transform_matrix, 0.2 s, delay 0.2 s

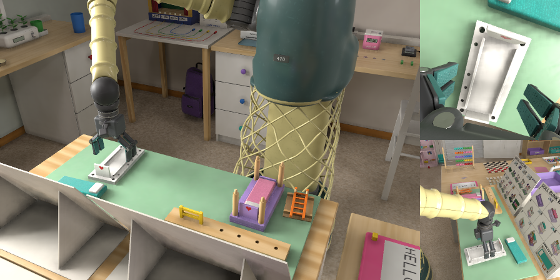R 743 -365 54, 0 0 -100, 17 -99 0, 112. Camera 1536 445 774, -74 -42 -52, -49 87 -1
matrix: 0.986 0.169 0.003 0.743 0.169 -0.986 -0.002 -0.365 0.002 0.003 -1.000 0.054; gripper: 0.112

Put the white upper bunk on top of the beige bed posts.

matrix: 0.987 0.160 -0.006 0.740 0.160 -0.987 0.000 -0.364 -0.006 0.000 -1.000 0.049
